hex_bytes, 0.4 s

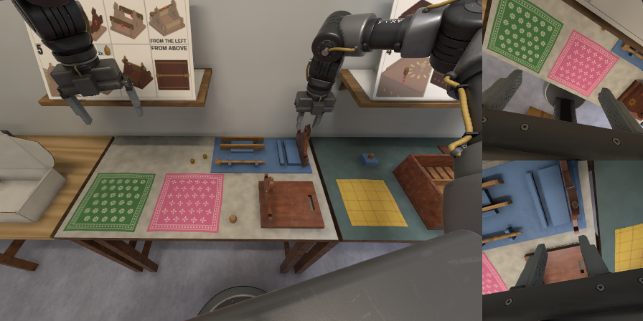R 230 444 532, 0 100 -1, 100 0 -1, 46. L -317 295 397, 0 100 0, 97 0 26, 110. Base. Head -15 50. Camera 647, 0 77 64, 100 0 0

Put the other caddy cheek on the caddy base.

9BC9318DF80D8048018DE800800800800800800000800800800800800
